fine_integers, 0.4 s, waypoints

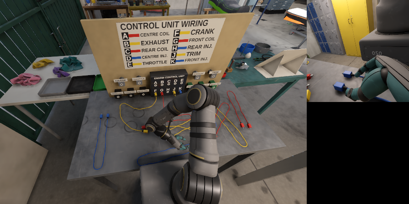R 270 -68 38, 10 -81 -57, -99 -12 0, 19, tips 12 17 105, 13 61 105, 6 37 62. Base. Head -8 49. Camera 17 148 706, 65 -9 -75, -14 -99 0
26955,-6841,3841,17534,-15578,9161,1890,1230,1750,10482,1277,6149,10542,562,3650,6219,0,0,0,-1413,8550

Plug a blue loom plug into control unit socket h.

27224,-9617,2584,17629,-15523,9222,1935,1238,1750,10485,1277,6139,10544,560,3654,6231,-2,19,0,-1416,8550
